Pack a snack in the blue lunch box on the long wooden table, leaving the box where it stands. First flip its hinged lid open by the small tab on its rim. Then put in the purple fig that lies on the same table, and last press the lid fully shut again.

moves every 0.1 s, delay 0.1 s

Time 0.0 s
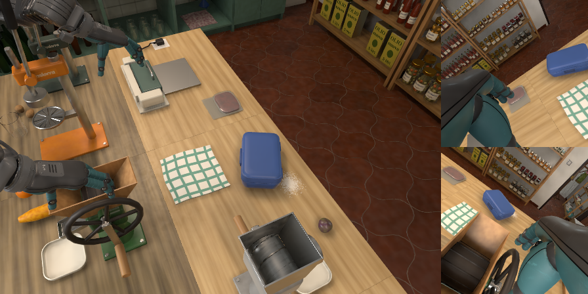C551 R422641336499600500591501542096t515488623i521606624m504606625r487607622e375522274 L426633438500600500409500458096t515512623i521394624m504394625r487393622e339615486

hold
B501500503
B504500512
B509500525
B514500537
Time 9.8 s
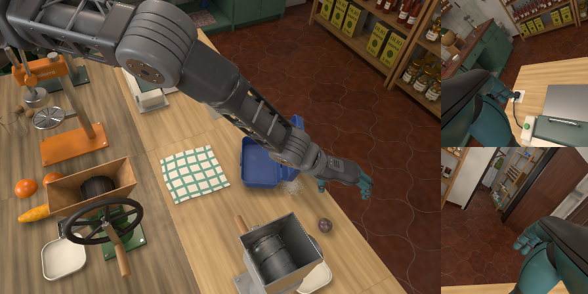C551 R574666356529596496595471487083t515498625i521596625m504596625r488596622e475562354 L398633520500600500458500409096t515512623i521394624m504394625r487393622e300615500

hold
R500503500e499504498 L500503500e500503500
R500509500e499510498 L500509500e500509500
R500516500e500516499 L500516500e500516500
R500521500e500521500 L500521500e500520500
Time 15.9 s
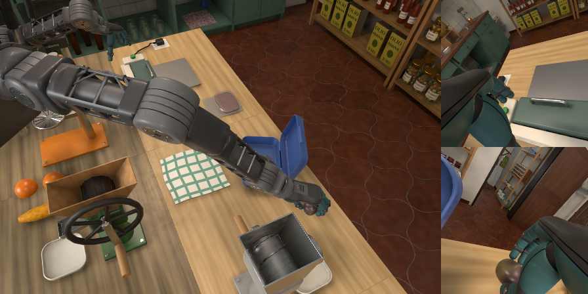C551 R562705366530595497595470489038t515521624i521574625m504574625r488568622e474596353 L398673520500600500458500409096t515512623i521394624m504394625r487393622e300655500

R458497527500498501500
R462497531500498501500
R468497536500498501500
R475497541500498500500
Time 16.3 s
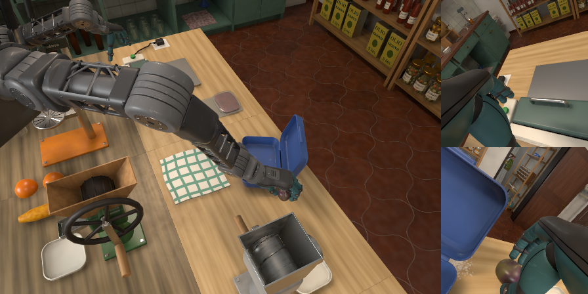C551 R544704378529596497595471491038t515521624i521574625m504573625r488568622e472587353 L398673520500600500458500409096t515512623i521394624m504394625r487393622e300655500

R482497546500498500500
R487497549500498501500
R491496549501498500500
R493497548501498500500
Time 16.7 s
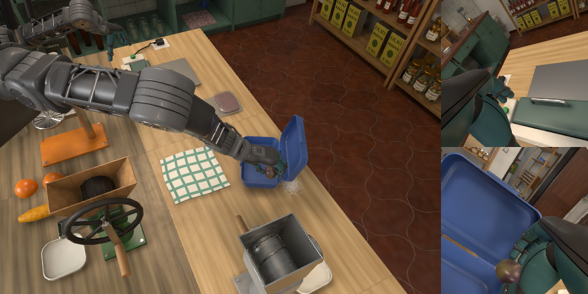C551 R536702398529596498595471494038t515521624i521574625m504573625r488568622e473589353 L398673520500600500458500409096t515512623i521394624m504394625r487393622e300655500

R494502545500498500500
R495510540
R496522526500499500500
R498531511
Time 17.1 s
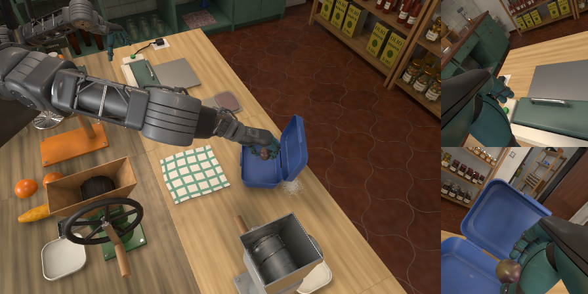C551 R534705416529596499596471496038t515521624i521574625m504573625r488568622e475601355 L398673520500600500458500409096t515512623i521394624m504394625r487393622e300655500

R500530502
R500526500
R500520500
R499516500t501508499i500493499m500498500
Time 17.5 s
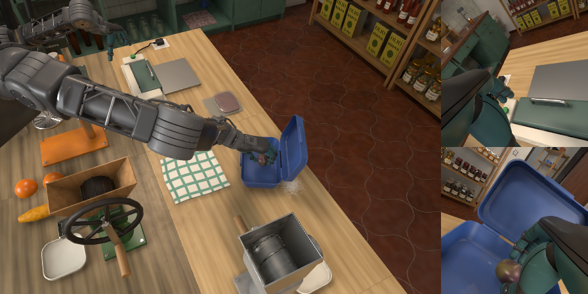C551 R534717418529596499596471496037t515521624i521574625m504573625r488568622e475614357 L398673520500600500458500409096t515512623i521394624m504394625r487393622e300655500

R500509500t500503500i500498500m500499500
Rt500499500i500501500m500501500r500501500
Rt500497500i500503500m500504500r500504500
Rt500495500i500505500m500506500r500506500
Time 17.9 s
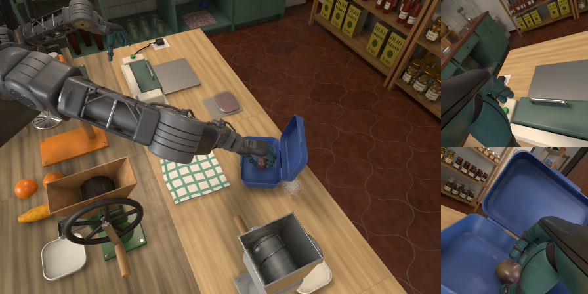C551 R534720418529596499596471497040t515519624i521576626m504574625r488569622e475617358 L398673520500600500458500409096t515512623i521394624m504394625r487393622e300655500

Rt500490500i500510500m500509500r500512500
Rt500492500i500506500m500506500r500512500
hold
Rt500499500
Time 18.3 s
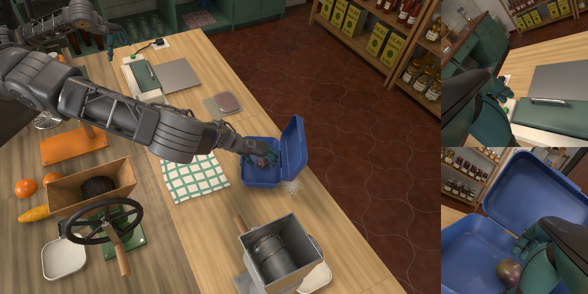C551 R533720418529596499596471496058t515510624i521584626m504583625r488582622e475618358 L398673520500600500458500409096t515512623i521394624m504394625r487393622e300655500

hold
R500498500m500501500
R500487500
R500473500t500499500i500501500m500501500r500501500
R501462500
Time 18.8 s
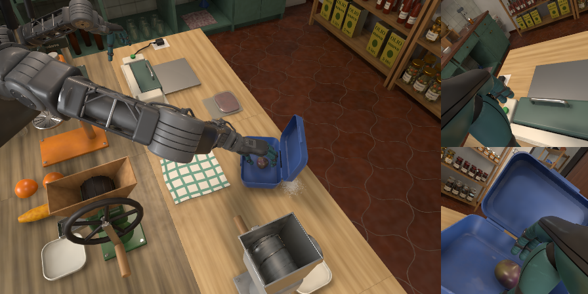C551 R533718418529596499596471496058t515510624i521584626m504584625r488584622e475616357 L397673520500600500458500409096t515512623i521394624m504394625r487393622e300655500

R502457500500499501500t500497500i500503500m500503500r500503500
R504454500500497504500
R507453500499494506500t500495500i500505500m500505500r500505500
R512455499499491509500
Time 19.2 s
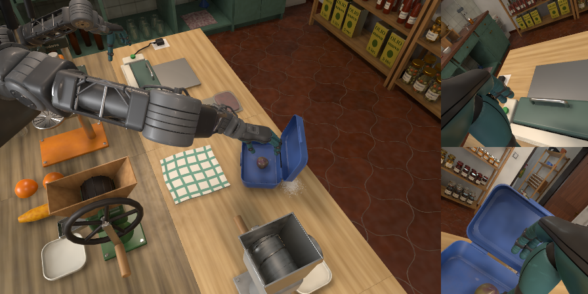C551 R534700418527596500596473498063t515508624i521586626m504586625r488586622e475599355 L397673520500600500458500409096t515512623i521394624m504394625r487393622e300655500

R514459499499489511500t500494500i500505500m500506500r500506500
R514463500499488511500r500504500
R513468501499489510500t500496500i500503500m500504500r500503500
R510477500500492507500
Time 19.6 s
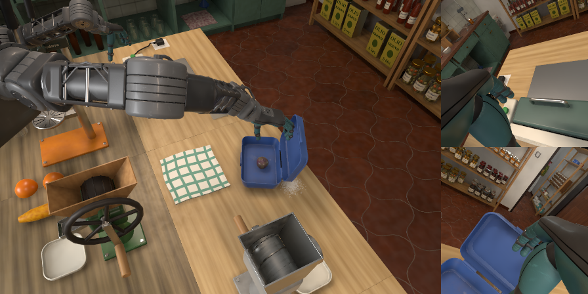C551 R539682418513599501598487514075t515502625i521592626m504592625r488593622e471581353 L398673520500600500458500409096t515512623i521394624m504394625r487393622e300655500

R507485500500495504500r500501500
R503493500
hold
R500501500500500501500
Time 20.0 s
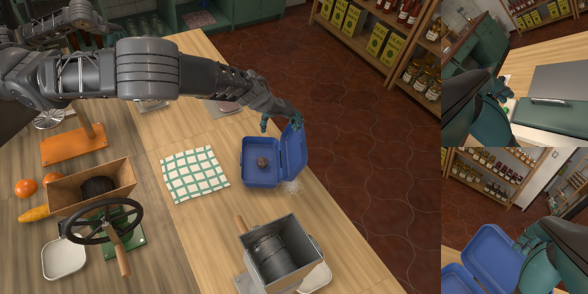C551 R542675418506600501597494522079t515500625i521593626m504594625r488594622e469575355 L398673520500600500458500409096t515512623i521394624m504394625r487393622e300655500

hold
hold
R513497499
R528494498
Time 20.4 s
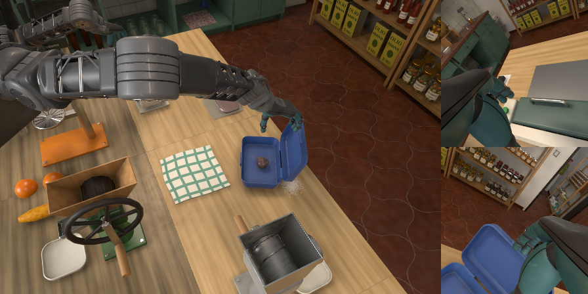C551 R542675418505600501597495522079t515499625i521593626m504594625r488594622e469575355 L398673520500600500458500409096t515512623i521394624m504394625r487393622e300655500

R540496497
R544503497i500501500m500499500
R532517498500500501500t501505500i500498500m500498500
R517529498499500502500t501500500i500501500m500499500r500499500
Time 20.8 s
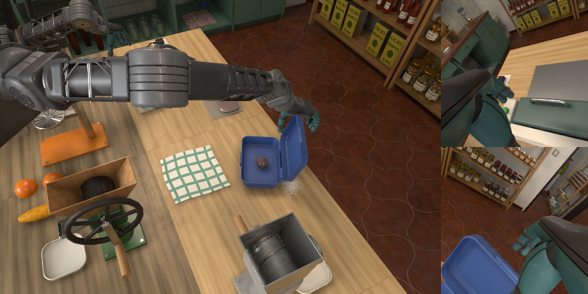C551 R558674417504600501597496522079t515499625i521593626m504594625r488594622e473583357 L398673520500600500458500409096t515512623i521394624m504394625r487393622e300655500

R507536499499500502500t500504500i500498500m500498500
R501536499499500502500t499500500i500501500m500499500r500498500
R493523500t500505500i500498500m500498500
R485508502t500501500i500497500r500497500
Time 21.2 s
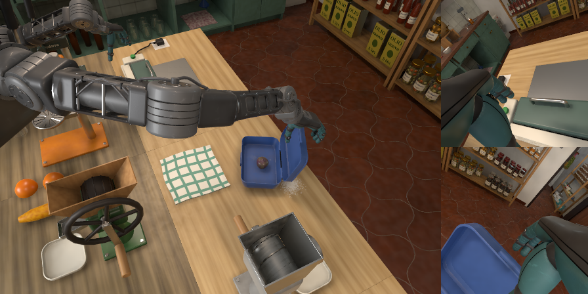C551 R562688417500600500597500523074t515503625i521592626m504592625r488593622e476600358 L398673520500600500458500409096t515512623i521394624m504394625r487393622e300655500

R480496502501500497500t500503500i500499500
R476491501501500495500t500501500i500497500m500497501r500497500
R473490500502500493500t500503500i500499500m500499500
R472493500502501491500t500507500i500496500m500498500r500497500
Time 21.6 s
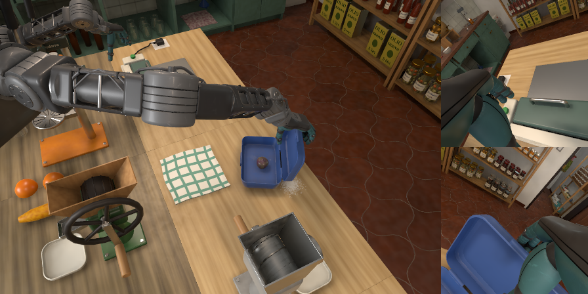C551 R555689417503600501597497523070t515505625i521591626m504591625r488590622e475590358 L398673520500600500458500409096t515512623i521394624m504394625r487393622e300655500

R471497499503501487500t501511500i500495500m500497500
R471501500504500484500t501511500i500494500m500496500 L500500500
R471505501504500483500t500495500i500499500m500499500
R471509502504500483500t499490500i500503500m500501500r500501500
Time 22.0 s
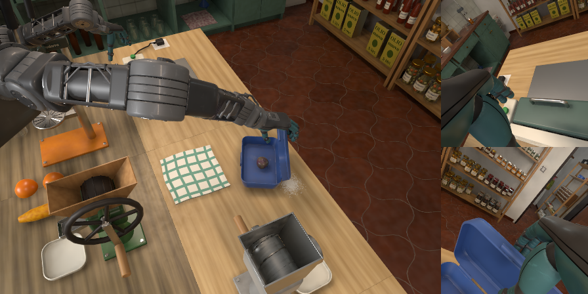C551 R542687417523597505595476522055t516515625i521585626m504586625r488587622e471584353 L398673520500600500458500409096t515512623i521394624m504394625r487393622e300655500

R471513502504500484500
R470517502504500485500t500495500i500503500m500503500r500503500
R472521502503500486500
R475524502503500487500t500498500i500502500
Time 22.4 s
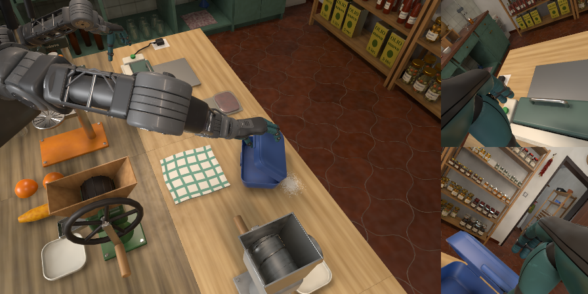C551 R530691418546588511586453519067t515506625i521588626m504588625r488589622e472591351 L398673520500600500458500409096t515512623i521394624m504394625r487393622e300655500

R479524501502500490500
R483524500501500494500
R488523500501500496500
R490523500
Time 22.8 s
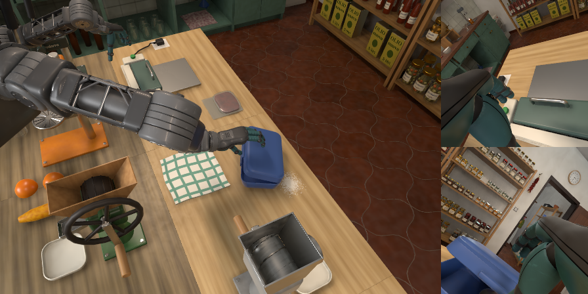C551 R521701418558580514578440518071t515503625i521590626m504589625r488590622e475605354 L398673520500600500458500409096t515512623i521394624m504394625r487393622e300655500

R493521501
R495517501
R498510500
hold
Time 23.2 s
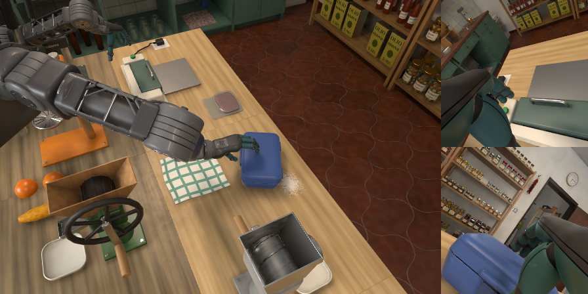C551 R517710419560579514577438517071t515503625i521590626m504589625r488590622e475614355 L398673520500600500458500409096t515512623i521394624m504394625r487393622e300655500

hold
hold
R500501500
R500503500
R500505500
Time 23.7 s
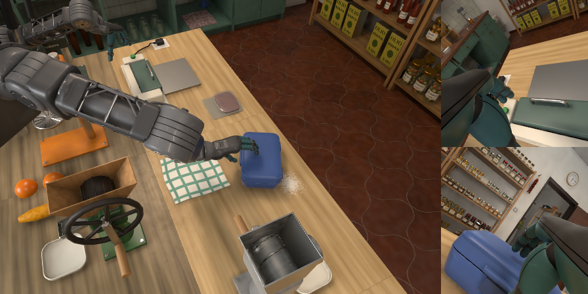C551 R517711418560579514577439517071t515503625i521590626m504589625r488590622e475614356 L398673520500600500458500409096t515512623i521394624m504394625r487393622e300655500

R500506500
R500506500
R499506500
R499506500
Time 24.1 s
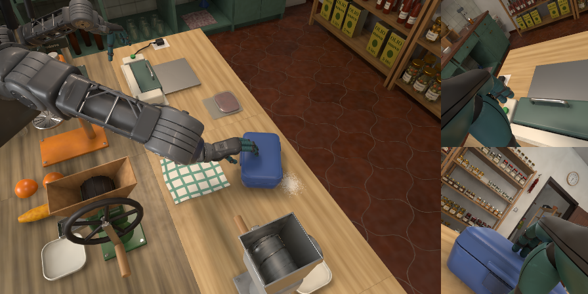C551 R517713418560579514577439517071t515503625i521590626m504589625r488590622e475616356 L398673520500600500458500409096t515512623i521394624m504394625r487393622e300655500

R500506499i500499500
R500500500500500500500
hold
R500500500m500497500
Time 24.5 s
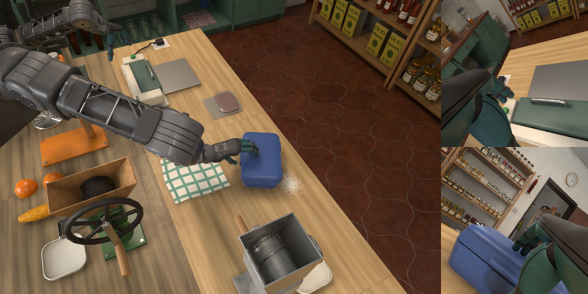C551 R517714419561578514576438517073t515503625i521591625m504592625r488590622e475618356 L398673520500600500458500409096t515512623i521394624m504394625r487393622e300655500

Ri500498500
hold
Rm501497501
R499500500t500496500i499502500m501501501r500504500
R498494499i499503500m500502500
R497486500t500496500i500504500m500504500r500504500
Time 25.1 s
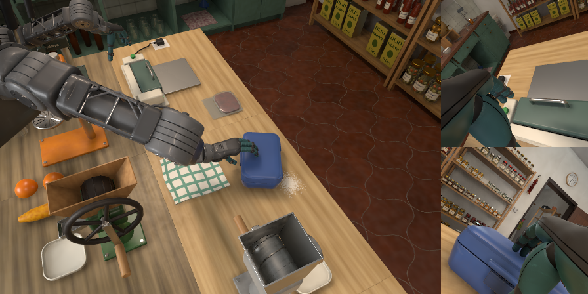C551 R517713418560578514577438517075t515501625i521591625m504591626r488592622e475617356 L398673520500600500458500409096t515512623i521394624m504394625r487393622e300655500

R493472501t500495500i500506500m500507500r500505500
R487459501m500505500
R484453501t500494499i500505500m500507499r500507500
R483453501t500496500i500504500
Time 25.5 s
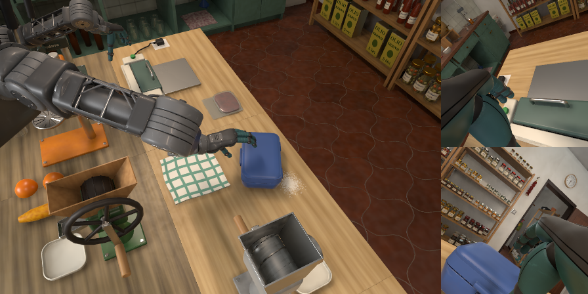C551 R513699419560579514577438517087t515496625i521598625m504598626r487598622e475607354 L398673520500600500458500409096t515512623i521394624m504394625r487393622e300655500

R486462501t500493499i500507499m500508500r500507500
R490473501r500505500
R495486501
R499495500
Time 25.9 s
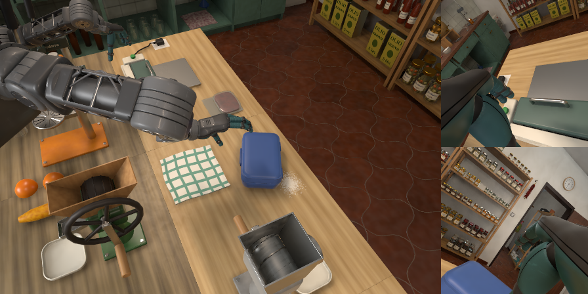C551 R507685419560579514577438517096t515489623i521605624m504606626r487606622e473593352 L398673520500600500458500409096t515512623i521394624m504394625r487393622e300655500

hold
hold
R500501500
hold
hold
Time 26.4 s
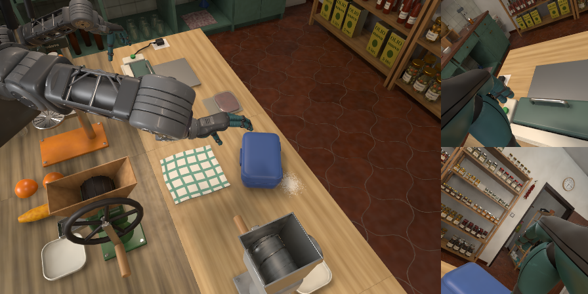C551 R507684419560579514577438517096t515488623i521606624m504606626r487607622e473592352 L398673520500600500458500409096t515512623i521394624m504394625r487393622e300655500

hold
hold
hold
hold
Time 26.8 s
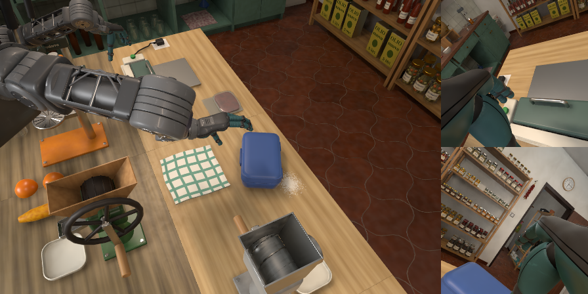C551 R507684419560579514577438517096t515488623i521606624m504606626r487607622e473592352 L398673520500600500458500409096t515512623i521394624m504394625r487393622e300655500

hold
hold
hold
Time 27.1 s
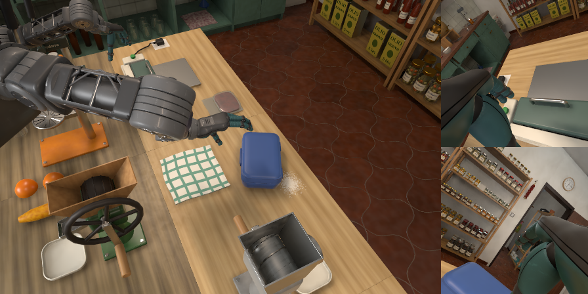C551 R507684419560579514577438517096t515488623i521606624m504606626r487607622e473592352 L398673520500600500458500409096t515512623i521394624m504394625r487393622e300655500

hold
hold
hold
hold
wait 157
done
